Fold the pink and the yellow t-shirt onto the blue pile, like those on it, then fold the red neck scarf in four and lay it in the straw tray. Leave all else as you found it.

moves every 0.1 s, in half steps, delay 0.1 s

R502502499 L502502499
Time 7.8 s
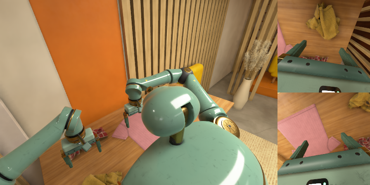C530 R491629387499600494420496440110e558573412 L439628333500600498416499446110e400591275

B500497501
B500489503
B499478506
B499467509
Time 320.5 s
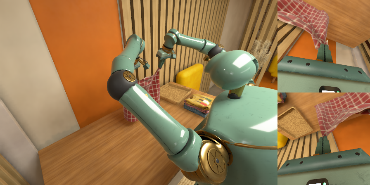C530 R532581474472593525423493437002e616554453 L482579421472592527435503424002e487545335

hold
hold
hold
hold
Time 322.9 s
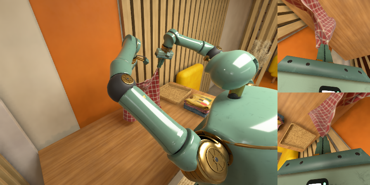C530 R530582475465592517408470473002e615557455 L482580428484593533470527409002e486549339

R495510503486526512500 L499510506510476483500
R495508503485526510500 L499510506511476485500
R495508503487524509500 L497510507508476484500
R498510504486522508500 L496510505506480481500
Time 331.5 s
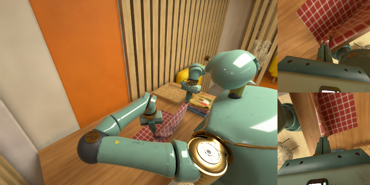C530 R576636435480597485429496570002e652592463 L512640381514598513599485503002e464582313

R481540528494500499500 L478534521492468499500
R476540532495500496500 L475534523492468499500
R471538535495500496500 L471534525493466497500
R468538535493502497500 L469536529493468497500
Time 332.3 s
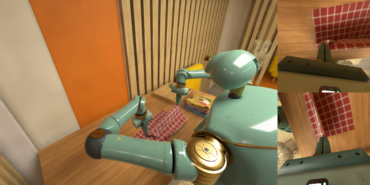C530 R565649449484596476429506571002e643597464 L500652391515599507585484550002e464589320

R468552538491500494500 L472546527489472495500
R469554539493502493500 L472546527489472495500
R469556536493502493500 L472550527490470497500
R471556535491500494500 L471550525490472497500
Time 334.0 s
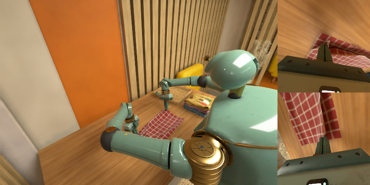C530 R550673466497591459432528568002e612607462 L484674403523597496549492587002e470602336

hold
hold
hold
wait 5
R493514510498496501500 L496510498499486498500
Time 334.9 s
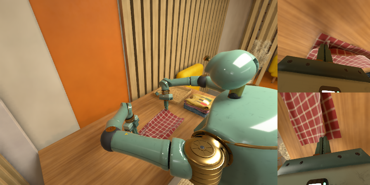C530 R549673466497591459432528568002e612607462 L484674403523597496549492587002e470602336

R485518520496492501500 L492512496496472498500
R483518522496490501500 L490516497495468496500
R487520519498490501500 L493518497496470498500
R488522518498492501500 L496518498494470499500
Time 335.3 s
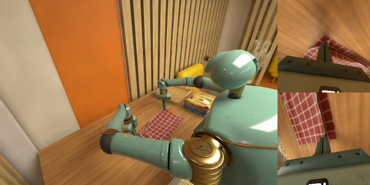C530 R547675470499590455428530563002e604607460 L483675402526597498531494595002e469604334

R490526517497494500500 L497520495494470499500
R492530516498496497500 L494524495496472498500
R493526510499496498500 L494526495496474498500
R496516505 L498520497496484498500
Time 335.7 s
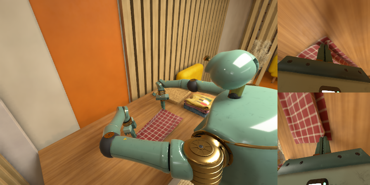C530 R544679473501588453426532559002e591610453 L482678401527596500509497600002e469606332

hold
hold
hold
hold
hold
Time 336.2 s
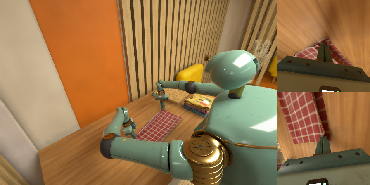C530 R544679474501588453425532558002e586611449 L481679401528596500504499600002e469607332

R500510503504500502500 L496508505503504500500
R496510505506500505500 L493508510503508500500
R495508506506500505500 L494508512503510500500
R495508506506500505515 L494510509503510500514
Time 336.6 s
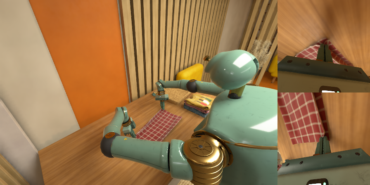C530 R543680475499590456424528559002e590610452 L480679403528596500510497599002e470607334

R495506503505500507508 L493508505503508500508
R495504503505500507503 L495506503503506500508
R498502504506500505500 L497504502
R498498504506500505510 L496500501501504502503
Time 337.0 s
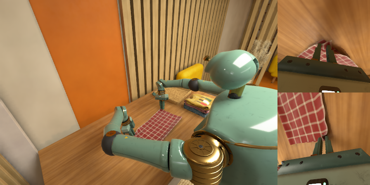C530 R542679476496591460423523560018e594609454 L479679404528596501514495599018e470607335

R499486506510498507500 L491486501503512505500
R500474507517494510503 L490474503504516509503
R501462509520492511500 L493464500505518514500
R501456504518490512500 L496462498505520514500
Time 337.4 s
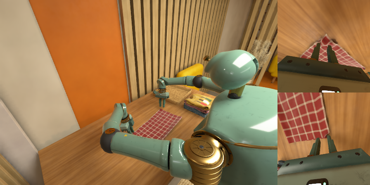C530 R542674478491595469420512559024e603606459 L477673405523597501524494597024e469603335

R502460496516484508500 L499466498505520511500
R501466487513478505500 L502474499503520510500
R501472477513474505500 L502480496501520509500
R501474467511472505500 L504480495501522509500
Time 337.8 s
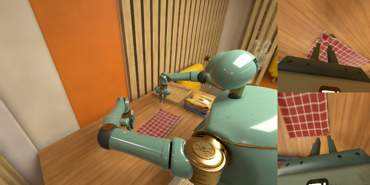C530 R541663477488597480412500548024e611599463 L476663405514599501539494592024e468596334

R503474459511472505500 L505482494503522510500
R503474449512474504500 L505484494503520510500
R502476440512474504500 L507486495503520510500
R503480432511472505500 L508490494501522509500
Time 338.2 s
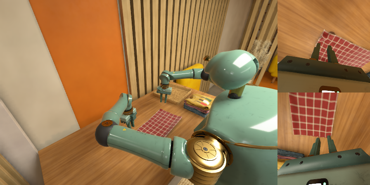C530 R542655468488598487404492528024e616594464 L477657404507600501554496584024e468591333

R503484422511472505500 L511494492501522509500
R502486423511476505500 L513498494503518508500
R501494450507484503500 L508502497502512506500
L503506498
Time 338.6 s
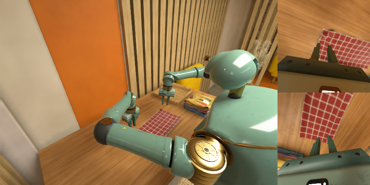C530 R542650452486599493401487508024e618590465 L479654403500600502566498575024e468588332

L502510499500500500500
L502510499
R501510492500500500504 L502508499500500500504
R503510463503490500500 L500512500
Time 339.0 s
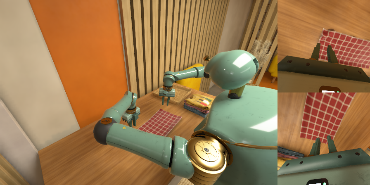C530 R542650452487599493401487507025e618590464 L480654403500600502567499574024e468587332

R505512435507480500500 L497516500500500497500
R503514422509478499500 L496518498499502496500
R497514419509478499500 L496520498
R493516421507476500500e457504491 L499520498499502498500
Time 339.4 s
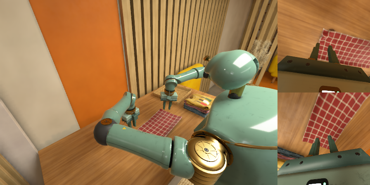C530 R542651436488599497401487491028e613589463 L479656403502600501567498574028e468589332

R490518424507476500500e452506488 L499520498500502497500
R486518429507476500500 L499520498
R484520428507476500504 L498518497500500497504
R479520432509476499500 L499522498
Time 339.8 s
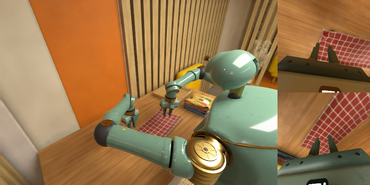C530 R539653420488599501405489472032e601590460 L479659403504600501568497573030e468590332

R474520435510476500500 L497522500499502498500
R469518436508478501500 L499522498499502498500
R465518437507478500500 L500522497500502497500
R458522441506476498500 L502522499500502497500
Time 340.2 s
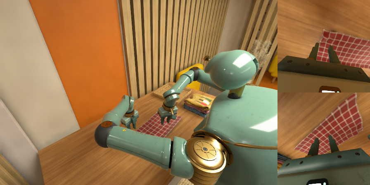C530 R532655406488599506411492455032e586588451 L478662403505600501569496572032e468592332

R455528444505476497503 L502524499
R452534443505476497500 L502524499499500498503
R450538443505476497497e440518442 L500524497
R446542441504476495500e442524436 L502526496500502497497
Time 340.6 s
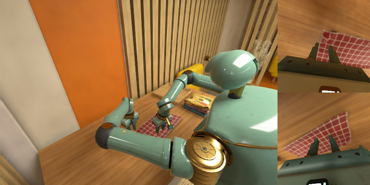C530 R523660395490599508420496441035e575589442 L478665403507600500569495572035e468594333

R443546440504476495500e445524429 L502526496
R440546437505476497500 L502524496
R444546442505476497500 L503524498
R465532464 L502518499
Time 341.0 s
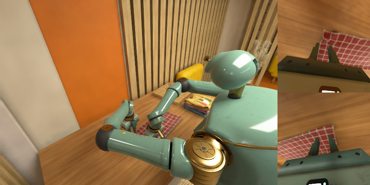C530 R510668382493599510432503427030e562594426 L479668402508600500570494571030e468596332

R489514488501496502500 L502512499
hold
hold
R500510500
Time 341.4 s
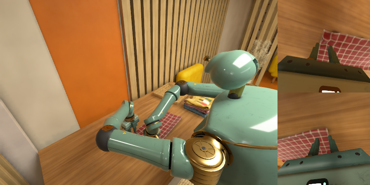C530 R507669379492599511435504424030e559595419 L479669402508600500570494571030e468597332

hold
R500522500 L502520499
R499542498497500500500 L502540499
R499550498 L500550497503502500500
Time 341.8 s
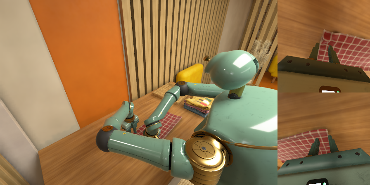C530 R507672379492599511435503424030e559596419 L479671402508600500570494571030e468597332

R499548498499500498500 L499548498
R500544497 L500542497501500502500
R499538498 L502536499
R500530500 L502530499
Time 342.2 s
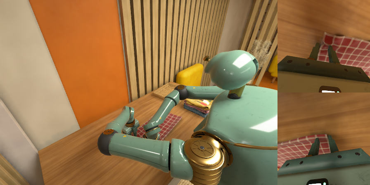C530 R507681378494599510435503424030e559603417 L479680402507600501570494571030e468603333

R500526500 L503526498
R500520500 L502520499
hold
hold
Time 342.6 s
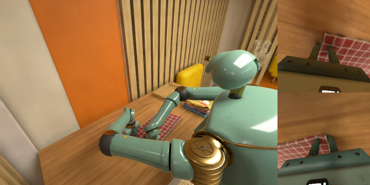C530 R507682378493599509435503424030e559604417 L479682402507600502570494571030e468604333

R501516502500500500495 L503516500500500500495
R502516503500500500490 L506516501502500499489
R503516505
R505516507500500497494 L506514501499500498494
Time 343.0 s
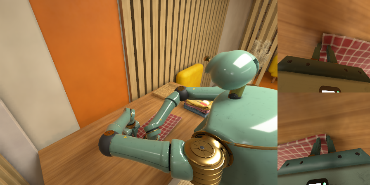C530 R506683378492599509435502424020e559604418 L479682402507600503570493571021e468604332

R506516508
R505516507502500499495 L504514502497500500495
R506516505 L504514502
R506518505500500500497 L502516503500500500497
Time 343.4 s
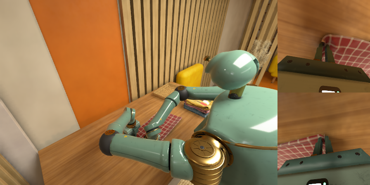C530 R507682379493599509435503424010e559604418 L480681402507600502570494571010e469604333

R506518505 L504516502
R505518504 L504516502
R505518504500500500495 L504516502
R505518504 L507516503
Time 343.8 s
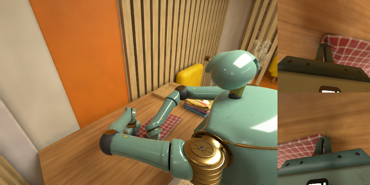C530 R508682380493599509435502424002e560603420 L481681403507600502570494571006e469604334

hold
R504518502
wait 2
R506492505495500503500e511498522 L504492502495500503500
R510468510491498509500e520486542 L507466507490502510500
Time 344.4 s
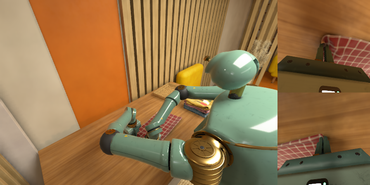C530 R509682380492599509435502424002e561603422 L481681403506600501570495571005e469603335

R511456512490498510500e524476547 L512452514489502513495
R514454512490498510500e525476546 L512450514489500513500
R513458515493498510500 L512456514490500510500
R516462518491496509500 L514458520491500509500
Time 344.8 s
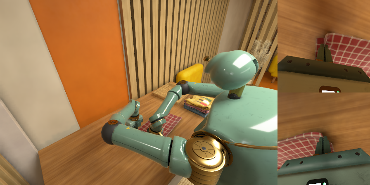C530 R510672382485599502437492423002e565599430 L483671405499600494570505571002e471596341

R519466523491496509500 L520462525491498509500
R524466530491498509500 L525462529491498509500
R526464533493498507500 L526464530493500510500
R525468531493496507500 L525470531493500510500
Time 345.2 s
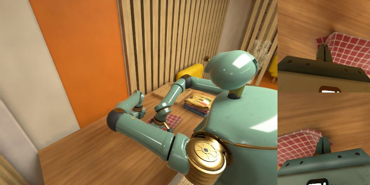C530 R514662388478597495439482422002e573595441 L487659411492599488569514571002e476588349

R517484520 L517486520
hold
hold
hold
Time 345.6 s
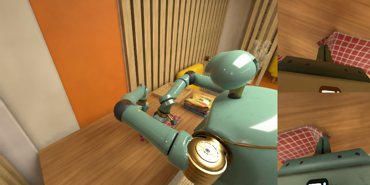C530 R518656392475596491441478422002e580592447 L490654415488598484568520570002e482584356

hold
hold
hold
hold
R491530484504502495500 L492530486504500495500
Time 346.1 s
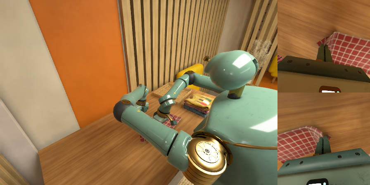C530 R517656392475596492441478422002e579592447 L490654415488598484569520570002e481584356

R482548471509504491500 L483550473507500490500
R477554467510504490500 L475554469511500487500
R479552471510502490500 L480548472512502489500
R483550476510504490500 L485548476510500490500
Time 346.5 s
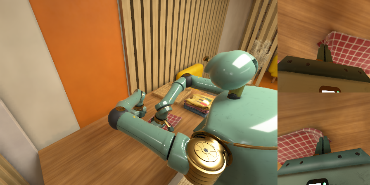C530 R514663387480598497439485422002e572594439 L487661411494599489570512571002e476589349

R482548478509504491500 L487548478509500489500
R483548480507502493500e473524458 L485548479509500489500
R486548483507502493500e475526459 L485550479509500489500
R487548485507502493500e477522457 L487548482511500487500
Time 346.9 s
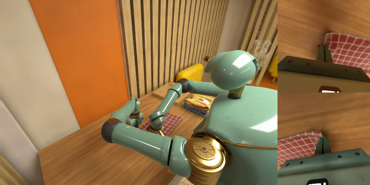C530 R510673382489599505436496423002e563599426 L483671405503600498570499571002e469598337

R487546485507500493500e480520458 L488546484512498489500
R491538487507500493500 L490538485510498490500
R494530492507502495500 L493528490510500490514
R497522495503502498500 L494516495505500494509
